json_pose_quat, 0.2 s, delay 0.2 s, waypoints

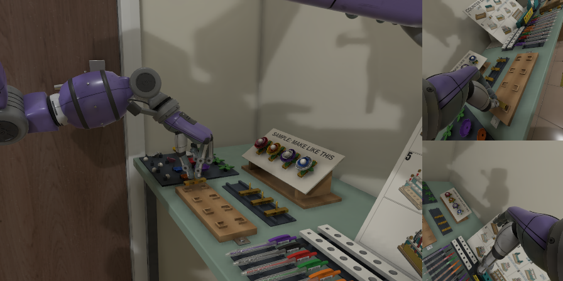R 493 -163 372, 0 0 -100, 95 30 0, 96, tips 15 -12 123, 21 106 124, 4 106 125, -13 107 122. L 463 211 49, 5 -4 -100, -73 68 -6, 0, tips 15 -36 125, 17 -51 125, 6 -44 70, -10 -41 63. Base. Camera 83 -458 339, 51 82 -27, 85 -53 1
{"right": {"position": [0.493, -0.163, 0.372], "rotation": [0.000, -0.593, -0.805, 0.001], "gripper": 0.096, "thumb": [0.015, -0.012, 0.123], "index": [0.021, 0.106, 0.124], "middle": [0.004, 0.106, 0.125], "ring": [-0.013, 0.107, 0.122]}, "left": {"position": [0.463, 0.211, 0.049], "rotation": [0.013, -0.400, 0.916, -0.029], "gripper": 0.000, "thumb": [0.015, -0.036, 0.125], "index": [0.017, -0.051, 0.125], "middle": [0.006, -0.044, 0.070], "ring": [-0.010, -0.041, 0.063]}, "base": [0.000, 0.000, 0.000]}

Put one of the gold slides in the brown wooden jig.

{"right": {"rotation": [-0.002, -0.598, -0.802, 0.002]}, "left": {"position": [0.462, 0.210, 0.045], "rotation": [0.011, -0.399, 0.916, -0.028], "gripper": 0.001, "thumb": [0.016, -0.039, 0.124], "index": [0.017, -0.051, 0.126], "ring": [-0.010, -0.041, 0.062]}, "base": [-0.001, 0.001, 0.000]}
